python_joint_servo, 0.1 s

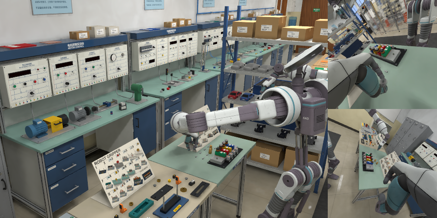R joints 108 74 -96 97 125 -72 -62, 598 -401 383, 0 0 -100, 17 99 0, 22, tips 24 29 133, 25 88 135, 9 54 92. L joints 80 70 -93 91 122 -63 -90, 560 411 117, 0 1 -100, 11 99 1, 8, tips 21 -38 153, 24 -77 155, 9 -55 79. Torso joints 558. Base. Camera -1105 1653 1169, 81 -49 -34, -52 -86 0
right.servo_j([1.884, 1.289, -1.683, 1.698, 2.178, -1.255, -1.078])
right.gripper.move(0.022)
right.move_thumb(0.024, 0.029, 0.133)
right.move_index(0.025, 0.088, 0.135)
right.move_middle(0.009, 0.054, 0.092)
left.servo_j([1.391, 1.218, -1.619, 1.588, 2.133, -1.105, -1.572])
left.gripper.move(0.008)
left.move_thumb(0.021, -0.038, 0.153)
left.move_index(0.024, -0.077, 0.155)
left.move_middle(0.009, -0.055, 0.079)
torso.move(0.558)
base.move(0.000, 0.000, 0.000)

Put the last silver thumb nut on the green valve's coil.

right.servo_j([1.885, 1.290, -1.682, 1.698, 2.178, -1.256, -1.078])
right.move_thumb(0.025, 0.029, 0.133)
left.servo_j([1.442, 1.199, -1.639, 1.718, 2.095, -1.115, -1.502])
left.gripper.move(0.000)
left.move_thumb(0.023, -0.056, 0.147)
left.move_index(0.026, -0.061, 0.149)
